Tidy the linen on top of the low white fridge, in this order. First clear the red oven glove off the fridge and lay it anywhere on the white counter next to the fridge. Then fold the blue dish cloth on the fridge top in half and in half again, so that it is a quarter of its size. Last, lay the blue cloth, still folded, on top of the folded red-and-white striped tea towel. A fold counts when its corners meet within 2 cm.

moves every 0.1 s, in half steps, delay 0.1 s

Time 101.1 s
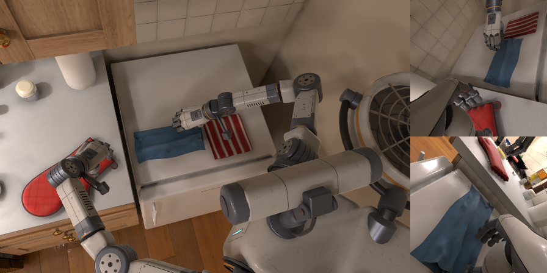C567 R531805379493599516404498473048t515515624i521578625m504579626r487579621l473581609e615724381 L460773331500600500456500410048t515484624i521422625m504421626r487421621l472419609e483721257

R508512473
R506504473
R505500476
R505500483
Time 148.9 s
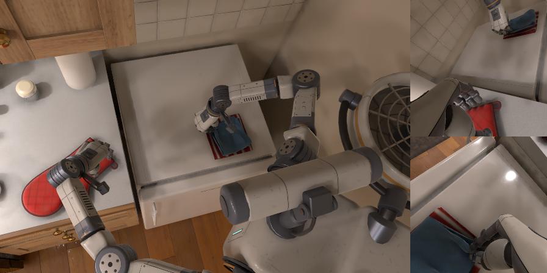C567 R554802380545588518419548468000t516539626i522552626m504548626r487547622l473549609e612721383 L460773331500600500456500410048t515484624i521422625m504421626r487421621l472419609e483721257

R505502497505510491500
R504500499502508492500
hold
hold
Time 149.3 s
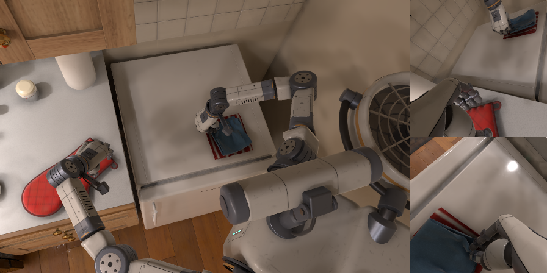C567 R556803380552584516420554475000t516539626i522552626m504548626r487547622l473549609e611723383 L460773331500600500456500410048t515484624i521422625m504421626r487421621l472419609e483721257

R496500499498492506500
R492500498497484511500
R492500498497486511500
R494500498498490508500
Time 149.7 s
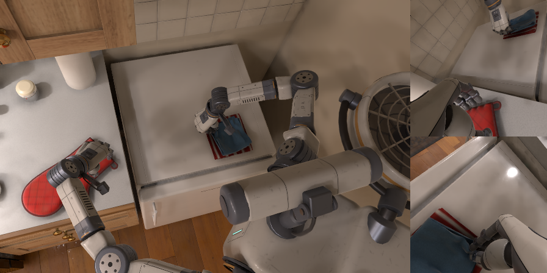C567 R554803379546587519419550468000t516539626i522552626m504548626r487547622l473549609e611722383 L460773331500600500456500410048t515484624i521422625m504421626r487421621l472419609e483721257

hold
R500500500499498502500
hold
hold
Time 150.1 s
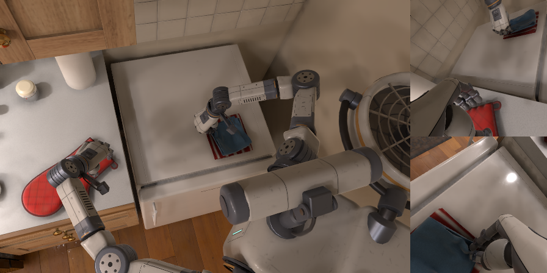C567 R554803379543588519419547465000t516539626i522552626m504548626r487547622l473549609e612722383 L460773331500600500456500410048t515484624i521422625m504421626r487421621l472419609e483721257

R500500500496500505500
R500498500492500512500t500509497i498496499m500500499r500503500l499503501
R502496501493500515500t500500498i499504499m500509499r500508500l499510501
R502496501493500515500t499493499i499510500m500512499r500512500l500515500
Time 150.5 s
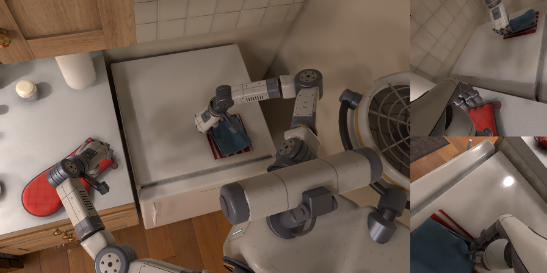C567 R554803379538591516417541463000t515539626i522553626m504549626r487548621l472551610e614720382 L460773331500600500456500410048t515484624i521422625m504421626r487421621l472419609e483721257

R502498501493500515500t500491499i500514500m500514500
R501498502493500515500i500509500m500509500r500510500
R502498501492500514500i500503499l500504500
R502496501494500513500l500502500
